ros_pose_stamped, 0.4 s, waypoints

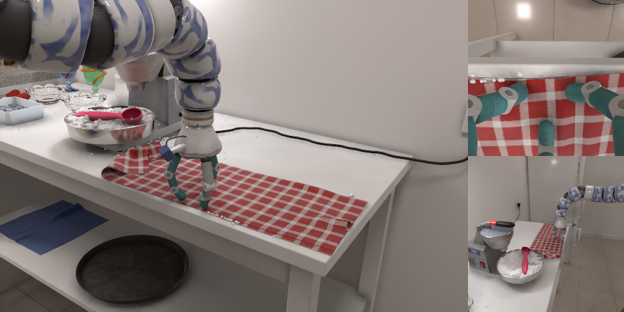R 481 -407 17, 0 0 -100, 50 87 0, 44, tips 0 -30 147, 27 15 146, -26 15 146. Camera -137 -893 406, 78 51 -36, 56 -83 3
pose: {position: {x: 0.4807, y: -0.4074, z: 0.0170}, orientation: {x: 0.256, y: 0.967, z: -0.001, w: 0.000}}
gripper: {position: 0.0439}
thumb: {thumb_x: 0.0000, thumb_y: -0.0295, thumb_z: 0.1466}
index: {index_x: 0.0265, index_y: 0.0155, index_z: 0.1462}
middle: {middle_x: -0.0255, middle_y: 0.0150, middle_z: 0.1465}

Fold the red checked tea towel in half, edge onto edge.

pose: {position: {x: 0.4806, y: -0.4073, z: 0.0167}, orientation: {x: 0.256, y: 0.967, z: -0.001, w: 0.000}}
gripper: {position: 0.0309}
thumb: {thumb_x: 0.0000, thumb_y: -0.0214, thumb_z: 0.1466}
index: {index_x: 0.0226, index_y: 0.0130, index_z: 0.1462}
middle: {middle_x: -0.0192, middle_y: 0.0113, middle_z: 0.1465}
